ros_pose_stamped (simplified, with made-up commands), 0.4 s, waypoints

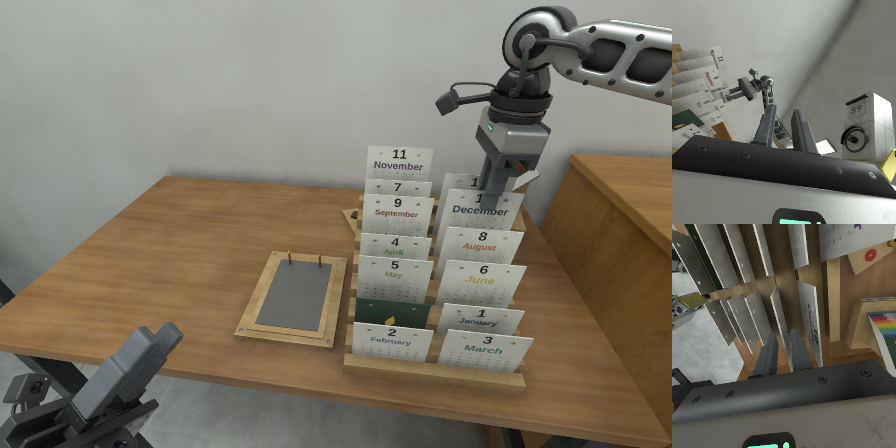R 416 -387 226, -1 0 -100, 88 -47 -1, 18. L 324 65 229, 25 -77 59, -56 38 73, 22. Base. Head -21 37. Camera 121 -31 475, 75 -28 -60, -35 -94 0
right_pose: {position: {x: 0.4157, y: -0.3869, z: 0.2256}, orientation: {x: -0.857, y: -0.516, z: 0.005, w: 0.005}}
right_gripper: {position: 0.0182}
left_pose: {position: {x: 0.3237, y: 0.0649, z: 0.2288}, orientation: {x: 0.451, y: -0.024, z: 0.326, w: 0.830}}
left_gripper: {position: 0.0223}
base: {forward: 0.0000, left: 0.0000, turn_left: 0.000}
head: {pan: -0.360, tilt: 0.642}

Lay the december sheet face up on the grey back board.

right_pose: {position: {x: 0.4157, y: -0.3869, z: 0.2239}, orientation: {x: -0.856, y: -0.516, z: 0.005, w: 0.005}}
base: {forward: -0.0001, left: 0.0000, turn_left: 0.000}
head: {pan: -0.358, tilt: 0.642}
